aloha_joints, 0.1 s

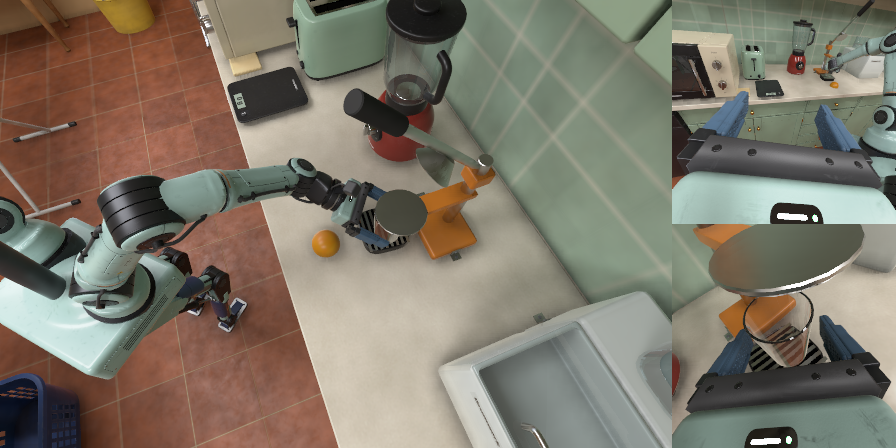R joints 57 15 25 100 71 -51 121, 303 -666 79, 12 -89 -44, -99 -13 0, 94. L joints -2 -23 -37 109 56 90 67, 237 278 299, 49 -86 -14, -87 -48 -9, 94. Torso joints 280. Camera -22 -705 753, 37 19 -91, 41 -91 -3
[-0.033, -0.393, -0.637, 1.896, 0.978, 1.563, 1.161, 1.00, 0.996, 0.253, 0.445, 1.743, 1.236, -0.895, 2.106, 1.00, 0.280]

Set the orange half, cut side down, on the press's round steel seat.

[-0.033, -0.393, -0.637, 1.896, 0.978, 1.563, 1.161, 1.00, 0.943, 0.151, 0.475, 1.928, 1.263, -0.985, 2.194, 1.00, 0.280]
